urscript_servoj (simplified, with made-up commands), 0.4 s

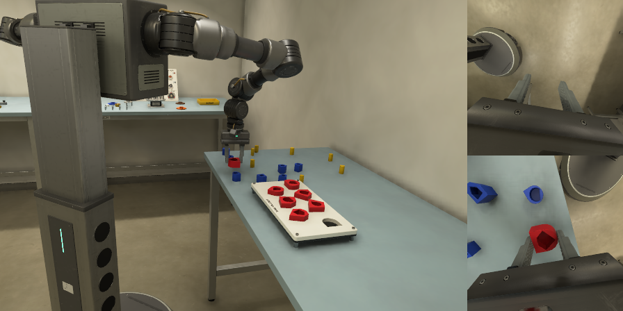R joints 82 40 -120 112 -59 -18 -54, 417 -285 909, 0 0 -100, -54 84 0, 46. L joints 89 78 -109 122 -73 -10 75, 345 480 1004, 0 0 -100, 84 54 0, 56. Torso joints 888. Base. Camera -783 -839 1357, 86 40 -31, 43 -90 4
right: servoj([1.4343, 0.6912, -2.1016, 1.9506, -1.0230, -0.3209, -0.9434])
right: rq_move(148)
left: servoj([1.5603, 1.3606, -1.9061, 2.1218, -1.2789, -0.1804, 1.3043])
left: rq_move(126)
set_torso([0.888])
set_base([0.000, 0.000, 0.0000])

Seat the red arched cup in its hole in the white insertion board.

right: servoj([1.4828, 0.9705, -2.1205, 2.1375, -1.0567, -0.3626, -0.8017])
right: rq_move(155)
left: servoj([1.5600, 1.3611, -1.9061, 2.1209, -1.2782, -0.1803, 1.3029])
set_base([0.000, 0.000, -0.0004])
